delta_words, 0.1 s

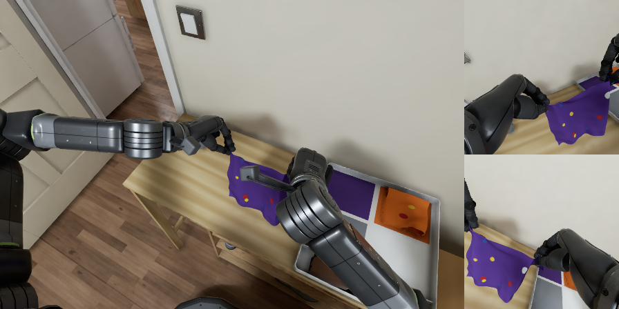R 113 505 301, -7 95 31, 47 -24 85, 0, tips 14 42 126, 24 53 126, 4 52 128, -11 43 56, -22 41 51. L -36 505 383, 45 89 -1, -48 23 -85, 0, tips 15 -41 125, 24 -51 126, 7 -47 124, -10 -43 56, -22 -41 51. Base. Camera 1613, -4 81 58, 100 5 0

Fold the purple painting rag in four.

R right 0t503521493i498491497m501488494r500500500l500500500 L right 0t501482493i497510496m499506497r500500500l500500500 B500500500
